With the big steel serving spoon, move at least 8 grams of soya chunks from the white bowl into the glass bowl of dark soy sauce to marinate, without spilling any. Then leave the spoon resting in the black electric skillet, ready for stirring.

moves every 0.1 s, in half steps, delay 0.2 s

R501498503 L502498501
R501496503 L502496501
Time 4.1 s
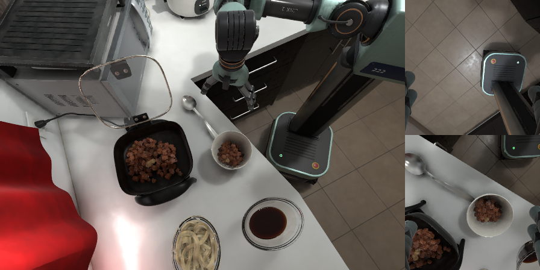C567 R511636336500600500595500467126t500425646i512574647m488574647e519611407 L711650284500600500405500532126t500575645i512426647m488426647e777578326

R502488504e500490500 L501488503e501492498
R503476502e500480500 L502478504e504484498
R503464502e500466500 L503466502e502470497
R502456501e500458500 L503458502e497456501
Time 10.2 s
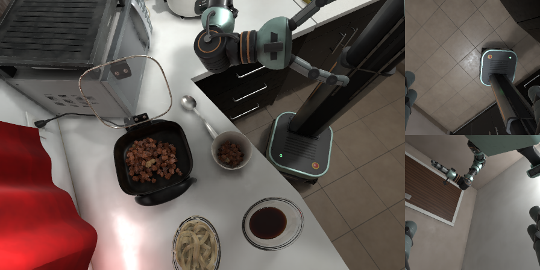C567 R556569321591465479490430571126t500425646i512574647m488574647e519567408 L711596284500600500405500532126t500575645i512426647m488426647e777524326

R438486452483564459500e505518510
R431500455490566463500e505518510
R423516457498568466500e506516513
R415532462506568471500e506516513
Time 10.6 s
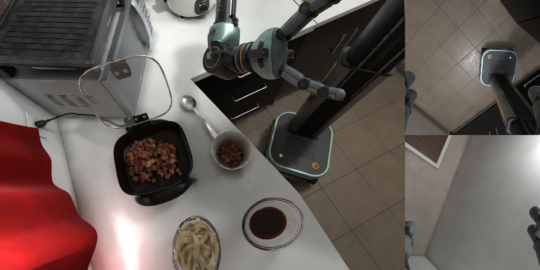C567 R544564310563437454503443582126t500425646i512574647m488574647e520571410 L711596284500600500405500532126t500575645i512426647m488426647e777524326

R414548468514566473500e506514513
R415564474521566478500e506512513
R418580480529564480500e506512513
R422592489535560482500
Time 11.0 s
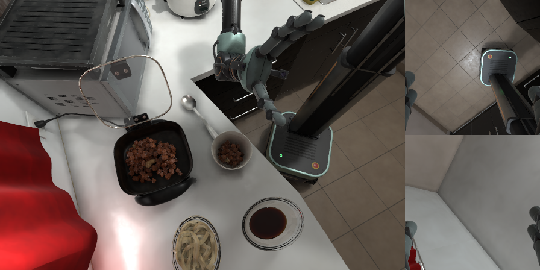C567 R526572302521431430528436572126t500425646i512574647m488574647e521574412 L711596284500600500405500532126t500575645i512426647m488426647e777524326

R430602499539554482500
R439614507544548485500
R451618515546542486500
R459626524549538485500
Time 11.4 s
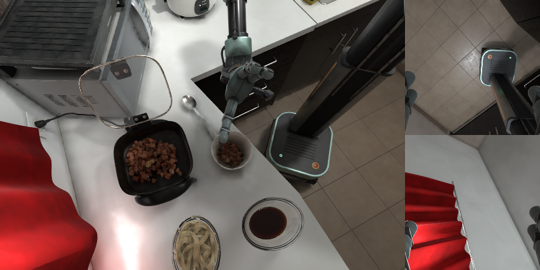C567 R509592299482451415542418538126t500425646i512574647m488574647e523576415 L711596284500600500405500532126t500575645i512426647m488426647e777524326

R473624533550532484500
R483622539552526485500
R490620543550520484500
R495610546544518482500
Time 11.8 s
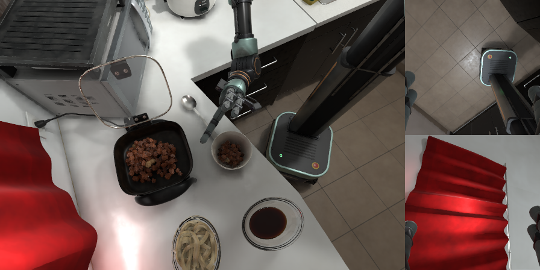C567 R501619304456485411538408497126t500425646i512574647m488574647e525578419 L711596285500600500405500532126t500575645i512426647m488426647e777524326

R496600552537518478500
R497592555530518474500
R495582553524520472500
R494570552518522471500
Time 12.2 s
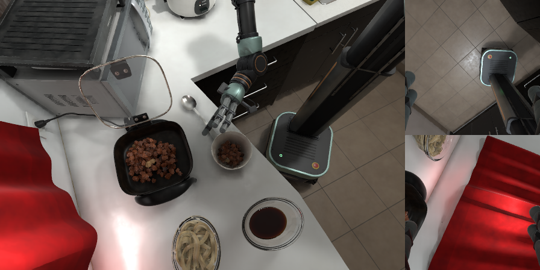C567 R499642314445517418523409466126t500425646i512574647m488574647e526580422 L711596284500600500405500532126t500575645i512426647m488426647e777524326

R490558550512524470500
R490554550507526469500
R489548548502526471500
R491544546501526472500
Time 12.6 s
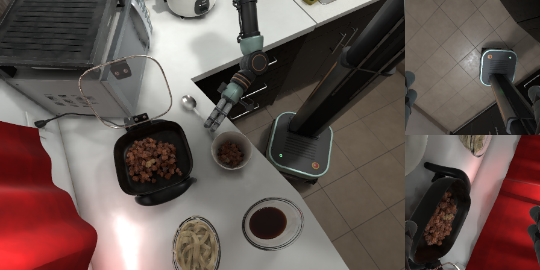C567 R497657325439538430498411454126t500425646i512574647m488574647e528581424 L711596285500600500405500532126t500575645i512426647m488426647e777524326

R493538542500526474500
R495532539500526477500
R498528534498524480500
R498526529499520483500
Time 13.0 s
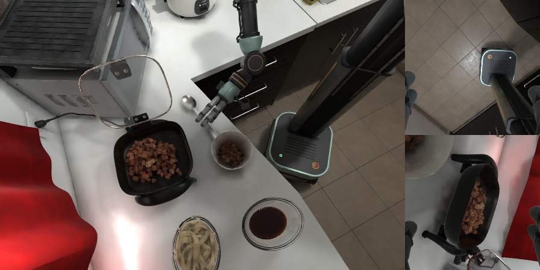C567 R495666334436550442472414457126t500425646i512574647m488574647e529583426 L711596284500600500405500532126t500575645i512426647m488426647e777524326

R499522525498516485500
R501516522498514487500
R501512517499512490500
R502508513500508493500
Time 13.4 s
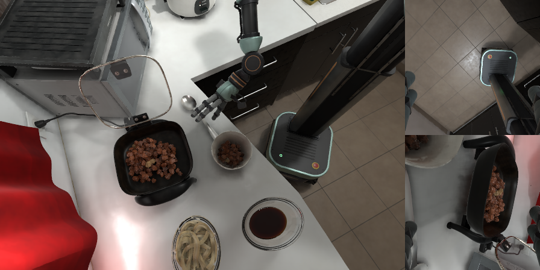C567 R494672339435557450457418462126t500425646i512574647m488574647e531585427 L711596284500600500405500532126t500575645i512426647m488426647e777524326

R501506510500504496500
hold
R502500504500502500500
hold
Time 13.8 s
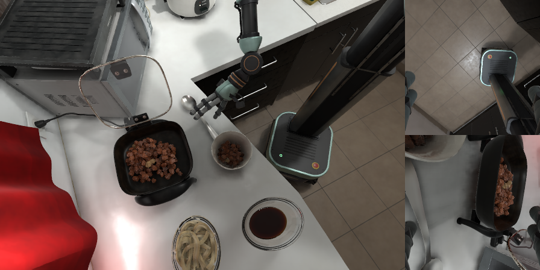C567 R494674342435560453451420465126t500425646i512574647m488574647e531585427 L711596284500600500405500532126t500575645i512426647m488426647e777524326

hold
hold
hold
hold
R501496503
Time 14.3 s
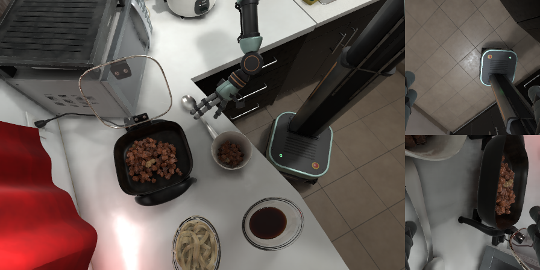C567 R494674342435560454451420465126t500425646i512574647m488574647e531585428 L711596284500600500405500532126t500575645i512426647m488426647e777524326

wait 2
R502498501
hold
R503498502t500504500i500496500m500496500
R509504505t500512500i500488500m500488500
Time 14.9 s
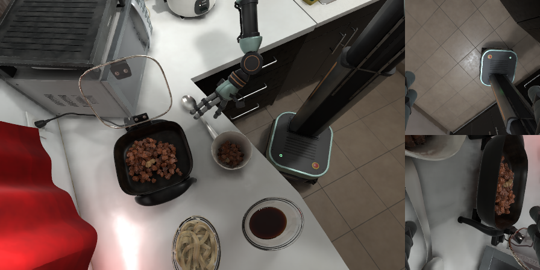C567 R494674342435560454451420465126t500425646i512574647m488574647e531584427 L711596284500600500405500532126t500575645i512426647m488426647e777524326

R514512508t500512500
R520522513t500510499i500489499m500489499
R526530516t500507500i500489500m500489500
R520532513t500506500i500489500m500489500
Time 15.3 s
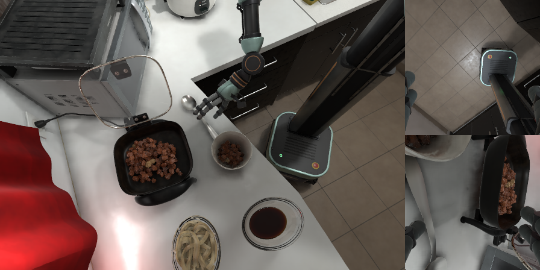C567 R496676343435560454451420465106t500438646i512561647m488561647e535590431 L711596284500600500405500532126t500575645i512426647m488426647e777524326

R512530507t500505500i500488500m500488500
R506528501t500506500i500489500m500489500
R502528501t500507500i500488500m500488500
R500526500t500508500i500488500m500488500
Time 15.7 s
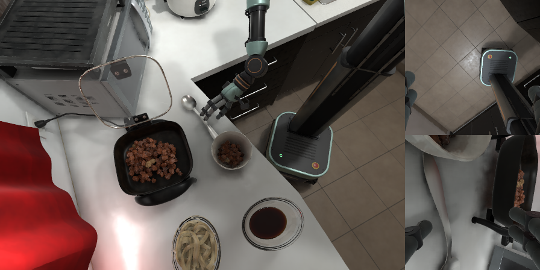C567 R499683345435560454451420465085t500445646i512547647m488547647e545600435 L711596285500600500405500532126t500575645i512426647m488426647e777524326

R500522500t500509500i500488500m500488500
R501516503t500509500i500495500m500495500
R502508501t500509500i500495500m500495500
Rt500509500
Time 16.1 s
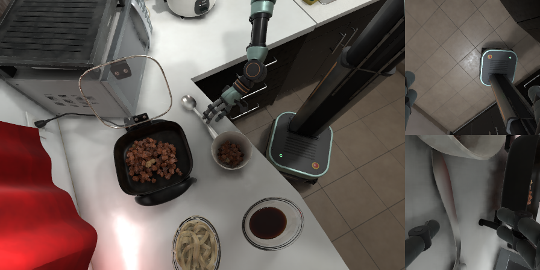C567 R499688344435560454451420465062t500455646i512534647m488534647e550607435 L711596284500600500405500532126t500575645i512426647m488426647e777524326

Rt500501500
Rt500509498i500491498m500491498
Rt500505500i500499500m500499500
Rt500505500
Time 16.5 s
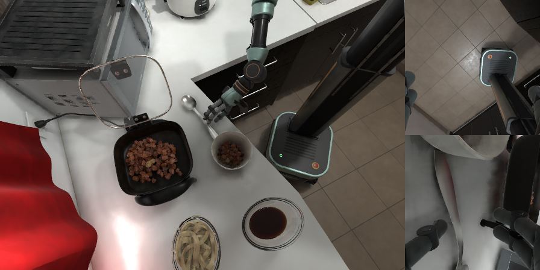C567 R499689344435560454451420465051t500462646i512530646m488530646e551607435 L711596285500600500405500532126t500575645i512426647m488426647e777524326

R501500503
R499506502t500501500
R497514498
R493524493
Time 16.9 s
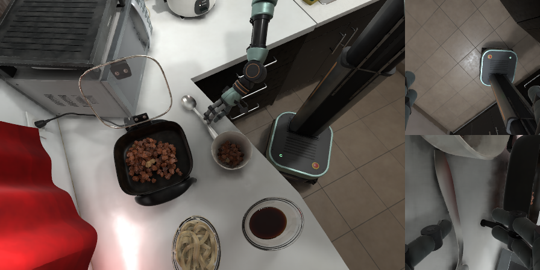C567 R499689345435560454451420465046t500467645i512530647m488530647e551608435 L711596285500600500405500532126t500575645i512426647m488426647e777524326

R489530491
R486530489
R484524488
R483514490
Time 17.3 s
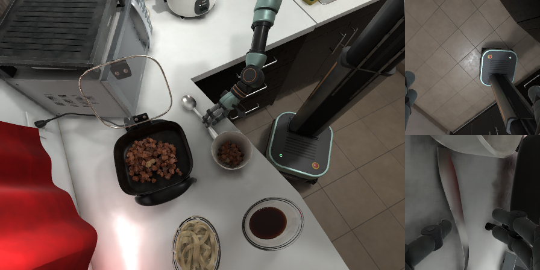C567 R497695343435560454451420465046t500467645i512531647m488531647e556614432 L711596285500600500405500532126t500575645i512426647m488426647e777524326

R485506491
R487500494
R492500498
hold
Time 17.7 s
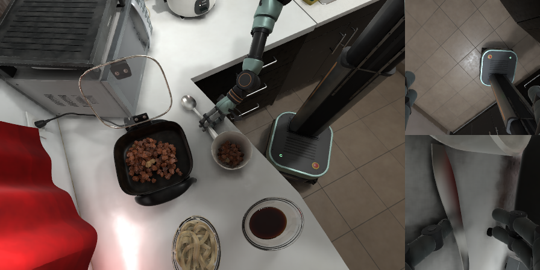C567 R494697340435560454451420465045t500469645i512531647m488531647e556617429 L711596284500600500405500532126t500575645i512426647m488426647e777524326

R500500500498500499500
Rt500498501
hold
Rt500504501i500495500m500495500
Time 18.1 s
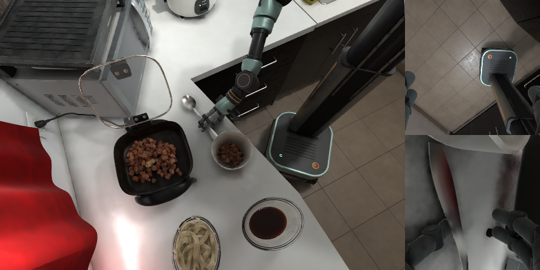C567 R493697340435560454451420465044t500469645i512531647m488531647e556617428 L711596285500600500405500532126t500575645i512426647m488426647e777524326

Rt500505500
Rt500506500i500495500m500495500
Rt500506500i500495500m500495500
Rt500506500i500495500m500495500
Rt500506500i500495500m500495500
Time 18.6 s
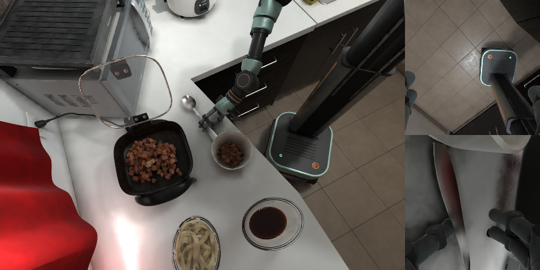C567 R493697340435560454451420465035t500474646i512526647m488526647e556617428 L711596284500600500405500532126t500575645i512426647m488426647e777524326

Rt500506500i500495500m500495500
Rt500506500i500495500m500495500
Rt500506500i500495500m500495500
Rt500501500i500495500m500495500
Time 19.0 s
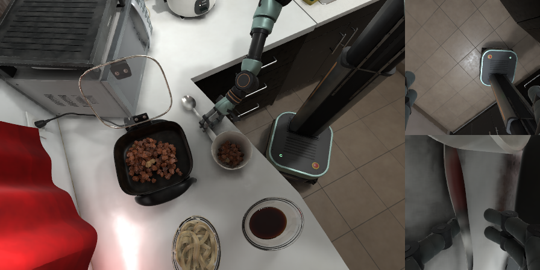C567 R493697340435560454451420465022t500481646i512520647m488520647e556617428 L711596284500600500405500532126t500575645i512426647m488426647e777524326

Rt500499499i500495500m500495500
Ri500495500m500495500
Ri500495500m500495500
Ri500494500m500494500
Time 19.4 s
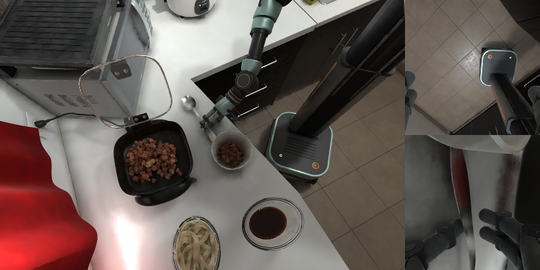C567 R493697340435560454451420465014t500483646i512514647m488514647e556617428 L711596284500600500405500532126t500575645i512426647m488426647e777524326

Ri500494500m500494500
Ri500494500m500494500
Rt500503499i500498499m500498499
Rt500511496i500494496m500494496
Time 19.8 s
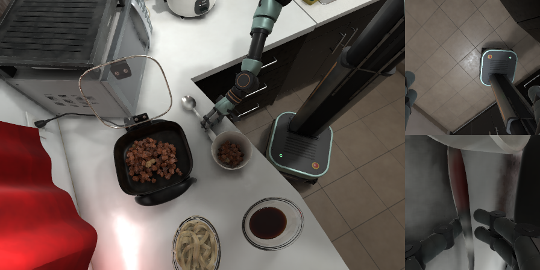C567 R493697340435560454451420465009t500482645i512508647m488508647e556617428 L711596284500600500405500532126t500575645i512426647m488426647e777524326

Rt500519492i500488493m500488493
Rt500520490i500486492m500484491
Rt500517492i500489495
Ri500488494m500483491
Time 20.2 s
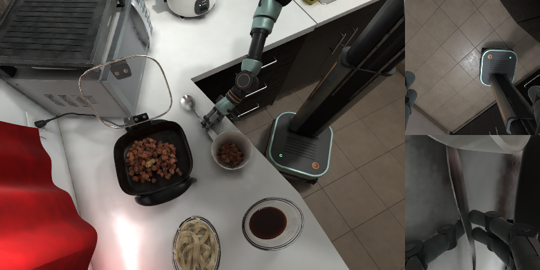C567 R493697340435560454451420465000t500488643i512502644m488505645e556617428 L711596284500600500405500532126t500575645i512426647m488426647e777524326

Rm500484492
hold
hold
R500494504
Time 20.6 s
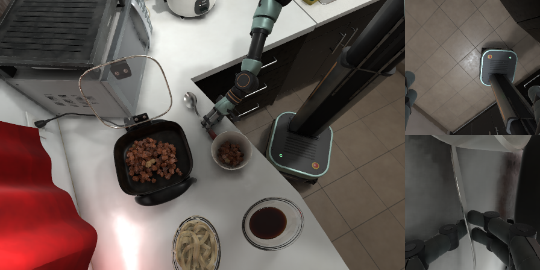C567 R493697340435560454451420465000t500489643i512501644m488504645e556617428 L711596284500600500405500532126t500575645i512426647m488426647e777524326

R495490509
R490482517
R486472522
R485454524
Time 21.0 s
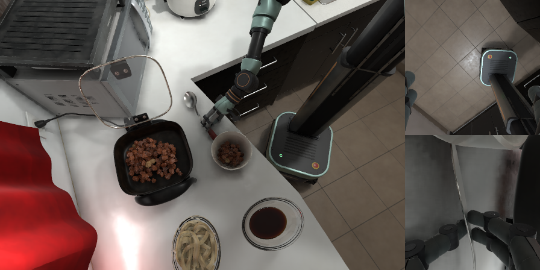C567 R492696341435560454451420465000t500488643i512501644m488504645e554615430 L711596284500600500405500532126t500575645i512426647m488426647e777524326

R489440521i500486492m500487493
R490434517
R492434514
R495450509
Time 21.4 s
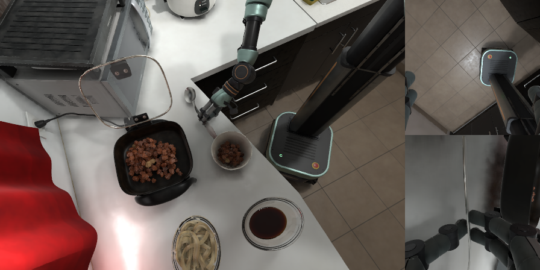C567 R490686345435560453451420465000t500488643i512502644m488502645e541598432 L711596285500600500405500532126t500575645i512426647m488426647e777524326

R500468504
R501484503
hold
Rm500488494
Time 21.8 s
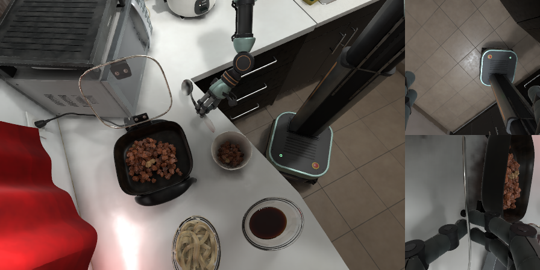C567 R489678346435560453451420465000t500488643i512502644m488503645e531584428 L711596284500600500405500532126t500575645i512426647m488426647e777524326

hold
R501498503502500501500
hold
R503496499497502501500
